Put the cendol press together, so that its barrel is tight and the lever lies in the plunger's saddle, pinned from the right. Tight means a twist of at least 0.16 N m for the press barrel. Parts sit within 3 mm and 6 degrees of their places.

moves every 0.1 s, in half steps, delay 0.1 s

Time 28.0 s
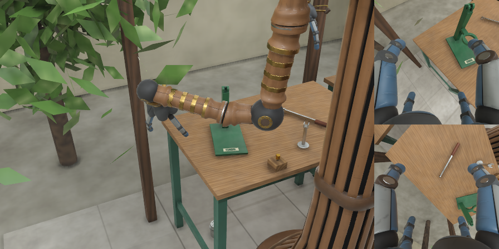C532 R628671700500600500414500448195t500390679i609500679m500609679r391500679e727583672 L475707596522570567580447528195t500610679i609500679m500391679r390500679e558667519

L534466504511468459500
L532466504511470459500
L532464502511472457500
L530464500511474457500
L529464498509478459500
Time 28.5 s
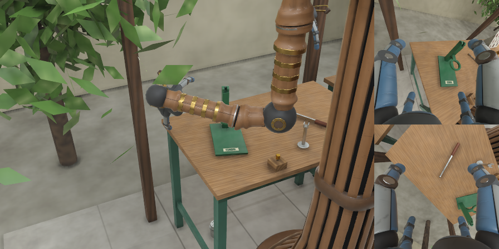C532 R628671700500600500414500448195t500390679i609500679m500609679r391500679e727583672 L484696599524554581541419542195t500610679i609500679m500391679r390500679e567667516

L527462497509480459500e526500503
L527464495509480459500
L525464495509482461500
L525464495509486461500
L523464493509486463500
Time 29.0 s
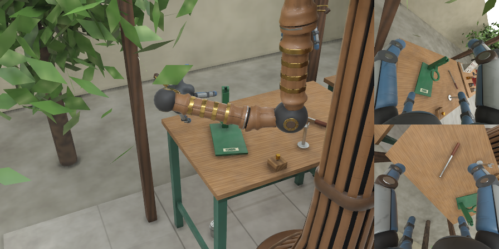C532 R628671700500600500414500448195t500390679i609500679m500609679r391500679e727583672 L492685599524538589497408540195t500610679i609500679m500391679r390500679e576667515

L521466493508488465500
L519468492508490467500
L517470492506492469500
L515472492506492470500e515498492
L513474490506494472500
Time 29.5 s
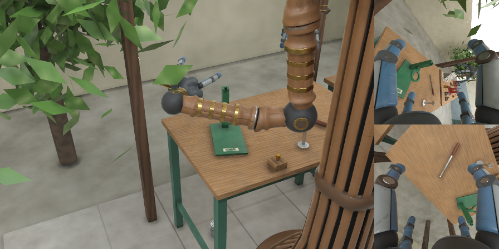C532 R628671700500600500414500448195t500390679i609500679m500609679r391500679e727583672 L498675598524524594462413532195t500610679i609500679m500391679r390500679e583666515

L513476492507496475500
L511478491507496479500
L509480491504496480500
L507484493504496482500
L507486493504498486500
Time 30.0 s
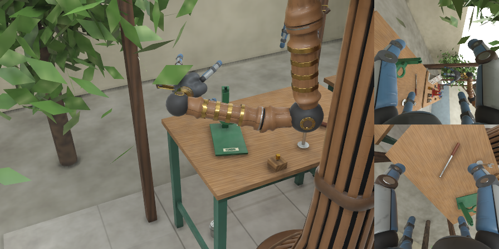C532 R628671700500600500414500448195t500390679i609500679m500609679r391500679e727583672 L501668596523515596441424526195t500610679i609500679m500391679r390500679e587665514

L507488495503498490500
L503492494503500492500
L501494496501500494500
hold
L501500496
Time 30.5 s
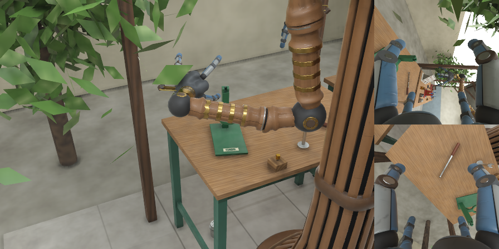C532 R628671700500600500414500448195t500390679i609500679m500609679r391500679e727583672 L503665596523511597433430524195t500610679i609500679m500391679r390500679e589665513

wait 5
L499500496
hold
hold
hold
hold
R498498498
R494496497
R493496495502498502500e496510499
R491496495
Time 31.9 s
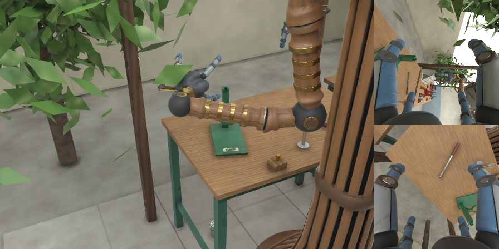C532 R628671700500600500414500448195t500390679i609500679m500609679r391500679e726583672 L503665596523511597433430524195t500610679i609500679m500391679r390500679e589665513

R490494497502498502500e496514498 L499498496
R488492498502498502500
R484492496503498504500e495520495
R482492496503498504500e495526493
R482492496503498504500e493524495
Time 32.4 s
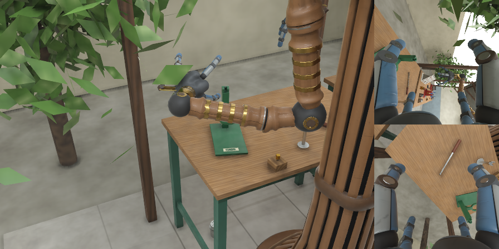C532 R624670700497600502416498446195t500390679i609500679m500609679r391500679e726587671 L503665595523511597433430524195t500610679i609500679m500391679r390500679e589665513

R480490497503498504500e492524497
R480488497503498504500e493526495
R478486497503498506500e491528493
R478486499505498507500e491528493
R478486499505498507500e491532491
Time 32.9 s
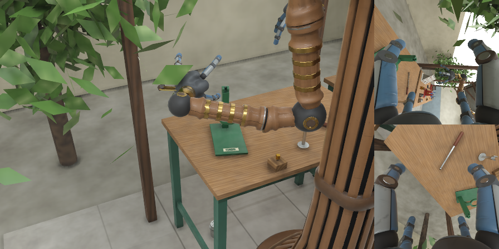C532 R619667701492600504417495445195t500390679i609500679m500609679r391500679e725594669 L503665595523511597433430524195t500610679i609500679m500391679r390500679e589665513

R476482499505498507500e489534491
R478482499505498507500e487534488
R478482501507498507500e487536488
R478480501507500507500e488538486
R480480501507500509500e486540484
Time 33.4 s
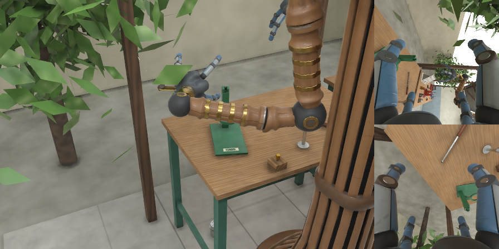C532 R613663702485599509418493443195t500390679i609500679m500609679r391500679e722603666 L503665595523511597433430524195t500610679i609500679m500391679r390500679e589665513

R481478504507500509500e486542482
R483476506507502509500e484542482
R483476506507502509500e482542482
R485476506507502507500e480544479
R487474506509504509500e476546479
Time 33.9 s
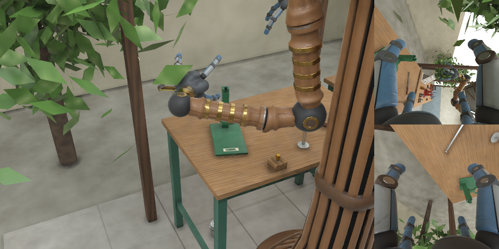C532 R607657704477596515419489443195t500390679i609500679m500609679r391500679e719615661 L503665595523511597433430524195t500610679i609500679m500391679r390500679e589665513

R487474506509506509500e477546477
R487474508507506509500e473544476
R487472508507506511500e471544474
R487472508509508511500e469546474
R487474508509510511500e465546473
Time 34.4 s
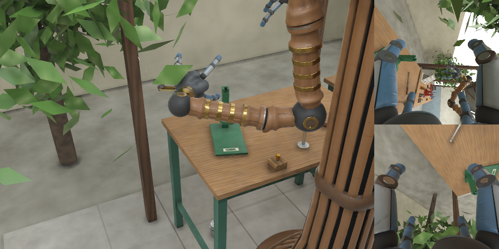C532 R604650707469593522417485446195t500390679i609500679m500609679r391500679e712627654 L503665595523511597433430524195t500610679i609500679m500391679r390500679e589665513

R483474508506510513500e461544471
R481474508504510515500e457544470
R481474506504510515500e454544468
R479476505506510517500e452544466
R477480505504512517500e450542463
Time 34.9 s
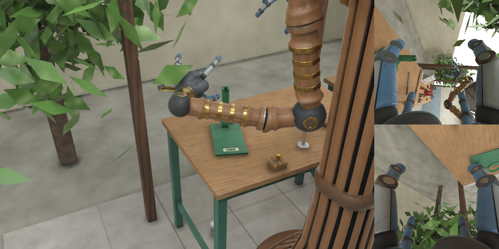C532 R599642711460587530415477453195t500390679i609500679m500609679r391500679e701640646 L503665595523511597433430524195t500610679i609500679m500391679r390500679e589665513

R479484503502512516500e446542463
R482488502502514516500e447542457
R486494500502514516500e447540453
R490500499500514516500e450538449
R494508497498516514500e450536445
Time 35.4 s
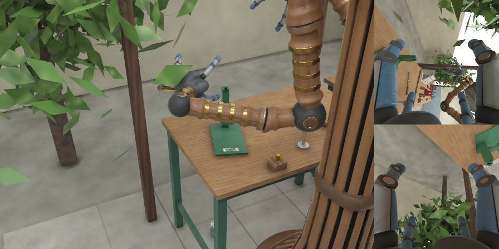C532 R593639713451579536415464463195t500390679i609500679m500609679r391500679e686651635 L503665595523511597433430524195t500610679i609500679m500391679r390500679e589665513

R501516496497518512500e453532442
R507524493497518512500e457530438 L500500498
R515532490495518509500e462530435
R522540487493518505500e466526433
R526548483494518503500e470522432
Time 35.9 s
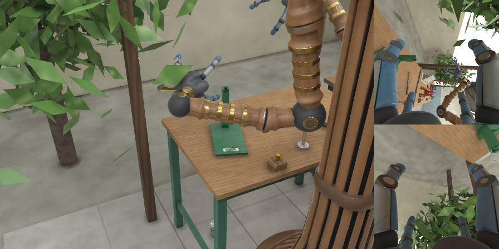C532 R594644712448575541415452478195t500390679i609500679m500609679r391500679e674660618 L502666595523511597433430524195t500610679i609500679m500391679r390500679e589665513

R533556480492518503500
R539562475490518501500e479518427
R546566472490520497500
R549574464489518495500
R556578459487518492500
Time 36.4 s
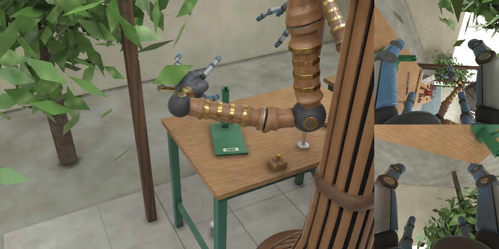C532 R604661706454578543414450498195t500390679i609500679m500609679r391500679e668666597 L502665595523511597433430524195t500610679i609500679m500391679r390500679e589665513

R559580451487516488500e500506423
R559582445488512486500
R561590431486510482500
R545574433488504480500e518498436
R522556438490496481500
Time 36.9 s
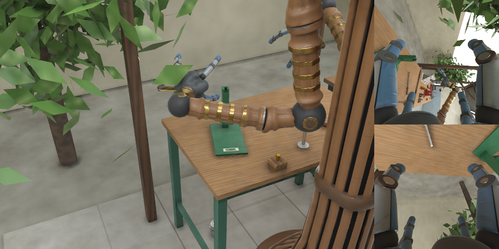C532 R620684692467586538410459515195t500390679i609500679m500610679r391500679e668667574 L502666595523511597433430524195t500610679i609500679m500391679r390500679e589665514

R503546442492488483500e520498472
R488536448494484485500
R478528451494482485500e517500494
R470520454494480487500
R466518453495478489500
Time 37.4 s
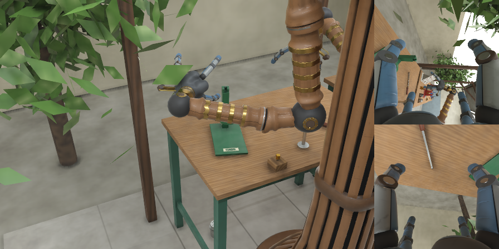C532 R620697677478593529403475507195t500390679i609500679m500610679r391500679e673666566 L502666595523511597433430524195t500610679i609500679m500391679r390500679e589665513

R466516453495476489500e514498502
R466514451495476489500
R466514453497476490500
R470514454497478490500e511502505
R472512454497478490500
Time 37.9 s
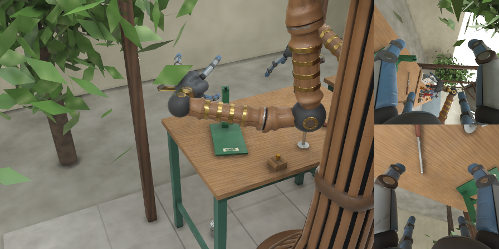C532 R611701664483596521402486485195t500390679i609500679m500610679r391500679e676666565 L502666595523511597433430524195t500610679i609500679m500391679r390500679e589665514

R476510455497478490500e511500507
R477510457497478492500
R479510457499478492500
R481510457499480492500e511502507
R483508458499482492500
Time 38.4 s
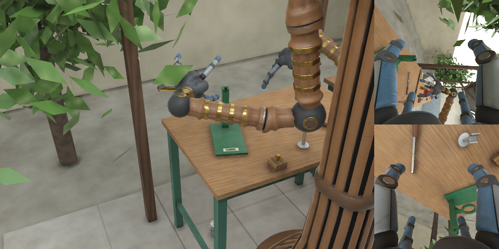C532 R603705651488598517407495465195t500390679i609500679m500610679r391500679e679666566 L502666595523511597433430524195t500610679i609500679m500391679r390500679e589665513

R485508460499482492500
R489508462499482492500e507500509
R489508462499482492500
R490506465499482492500
R492506467499484492500e507498509
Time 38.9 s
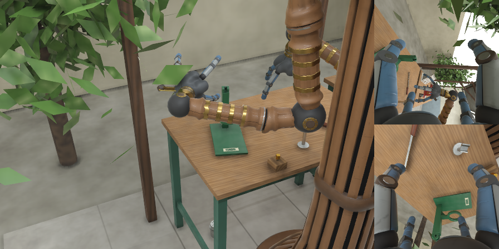C532 R599708640494599515414502448195t500390679i609500679m500610679r391500679e682666568 L502666595523511597433430524195t500610679i609500679m500391679r390500679e589665514

R492506467499484494500
R494506469501484494500
R496504469501486494500
R496504471501486494500e505502511
R497504473501488494500
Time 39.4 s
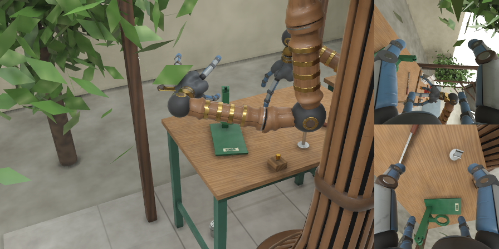C532 R597709632498599514423508437195t500390679i609500679m500610679r391500679e684666569 L502666595523511597433430524195t500610679i609500679m500391679r390500679e589665513

R499504476499488494500
R499502478499488494500
R499502478501490496500e505500509
R499502480501492496500
R501502480501492496500
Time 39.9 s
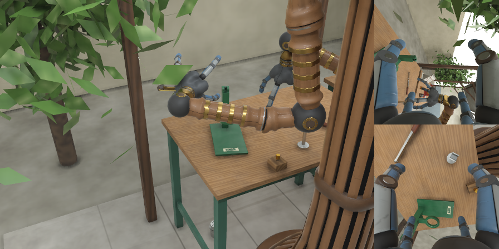C532 R596711625503599515432513428195t500390679i609500679m500610679r391500679e685666571 L502666595523511597433430524195t500610679i609500679m500391679r390500679e589665514

R502502484501492496500
R502502486500492498500
R500502486500492498500
R500500486500494498500e503500508
R501500490500496498500
